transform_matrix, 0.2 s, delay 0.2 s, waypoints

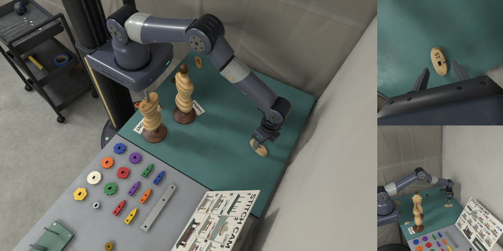R 700 -8 47, 0 0 -100, 35 94 0, 58. Base. Camera 727 -592 986, -28 44 -85, 84 55 1
matrix: -0.937 0.349 -0.004 0.700 0.349 0.937 0.002 -0.008 0.004 0.001 -1.000 0.047; gripper: 0.058
base: 0.000 0.000 0.000

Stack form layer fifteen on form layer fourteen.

matrix: -0.937 0.349 -0.005 0.698 0.349 0.937 0.006 -0.010 0.007 0.004 -1.000 0.017
base: 0.000 0.000 -0.001
